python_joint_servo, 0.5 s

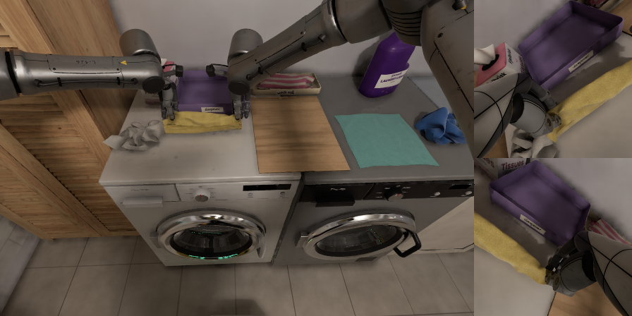R joints 108 27 -120 85 93 -44 81, 722 -2 80, -27 0 -96, 96 1 -27, 0, tips 18 48 132, 25 63 135, 6 59 134, -11 57 131. L joints 82 55 -88 96 73 -63 65, 721 211 80, -27 0 -96, -96 0 27, 0, tips 18 -47 133, 25 -62 136, 6 -59 135, -11 -54 132. Torso joints 703. Base. Head 0 49. Camera 136 2 548, 65 0 -76, 0 -100 0
right.servo_j([1.893, 0.464, -2.087, 1.491, 1.627, -0.765, 1.406])
right.gripper.move(0.000)
right.move_thumb(0.018, 0.048, 0.132)
right.move_index(0.025, 0.063, 0.135)
right.move_middle(0.006, 0.059, 0.134)
right.move_ring(-0.011, 0.057, 0.131)
left.servo_j([1.434, 0.957, -1.533, 1.674, 1.268, -1.093, 1.126])
left.gripper.move(0.000)
left.move_thumb(0.018, -0.047, 0.133)
left.move_index(0.025, -0.062, 0.136)
left.move_middle(0.006, -0.059, 0.135)
left.move_ring(-0.011, -0.054, 0.132)
torso.move(0.703)
base.move(0.000, 0.000, 0.000)
head.move(0.000, 0.851)

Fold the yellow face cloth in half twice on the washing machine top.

right.servo_j([1.864, 0.459, -2.052, 1.484, 1.732, -0.814, 1.324])
right.move_thumb(0.019, 0.060, 0.127)
right.move_index(0.023, 0.052, 0.131)
right.move_middle(0.007, 0.057, 0.133)
left.servo_j([1.436, 0.953, -1.556, 1.677, 1.365, -1.117, 1.095])
left.move_thumb(0.019, -0.061, 0.127)
left.move_index(0.023, -0.049, 0.131)
left.move_middle(0.006, -0.054, 0.133)
